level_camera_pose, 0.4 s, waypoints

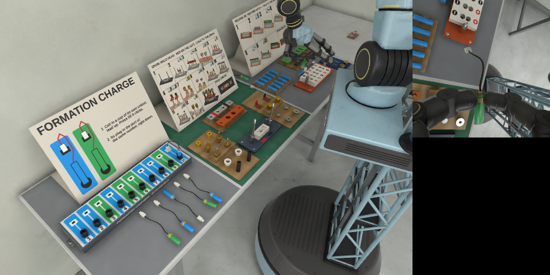R 423 690 1169, 44 90 6, 82 -37 -44, 6, tips 0 -17 158, 30 101 174, 0 13 160, -30 111 168. Base. Camera 915, 0 70 71, 100 -1 0
R606673542544590506582463456006t500500500i500500500m500500500r500500500 B500500500

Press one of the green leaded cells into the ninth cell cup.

R571667523543580542590464477000t500503499m500495498
